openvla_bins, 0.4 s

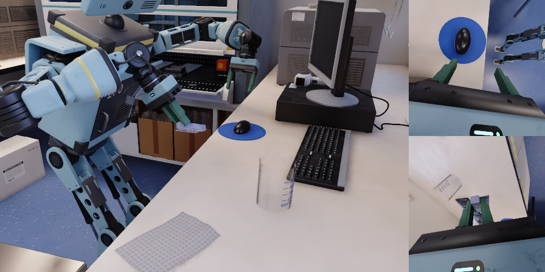R -60 -38 935, 58 78 24, -63 23 74, 17. L 143 -199 1419, -24 97 -7, -89 -19 42, 85. Camera 514, 1 -92 -39

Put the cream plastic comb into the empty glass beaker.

179 126 101 69 54 119 0 128 128 128 128 128 128 198
